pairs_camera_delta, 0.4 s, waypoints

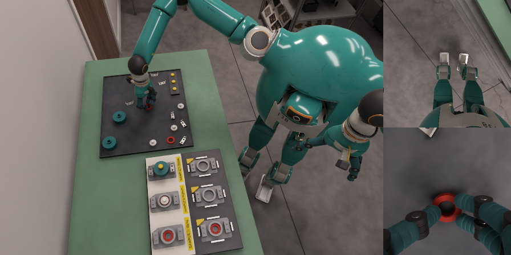R -194 -102 1101, 0 52 85, 50 -74 46, 13, tips 0 -15 144, 12 15 146, -12 16 146. L 353 88 665, 0 53 85, -87 -42 26, 126, tips 0 75 145, 12 -74 147, -12 -74 147. Base. Camera 916, 1 -53 -85

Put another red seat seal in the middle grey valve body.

R: position x=+0 y=-3 z=-5 grip=-1 thumb thumb_x=+0 thumb_y=+0 thumb_z=+0 index index_x=+0 index_y=-1 index_z=+0 middle middle_x=+0 middle_y=+0 middle_z=+0 | L: position x=+0 y=+0 z=+0
